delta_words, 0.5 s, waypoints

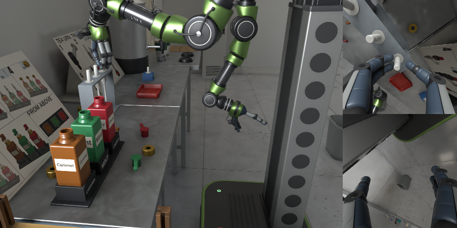R 372 613 1225, 66 75 7, -63 50 60, 126, tips 0 -75 146, 12 74 147, -12 74 147. L -264 254 1037, 0 100 0, -64 0 77, 25, tips 0 21 144, 12 -21 146, -12 -21 146. Base. Camera 1217, -1 41 91, 100 2 0

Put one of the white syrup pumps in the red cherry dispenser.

R right 0i500500500m500500500 L right 0 close 14t500493501i500506501m500508501 B500500500
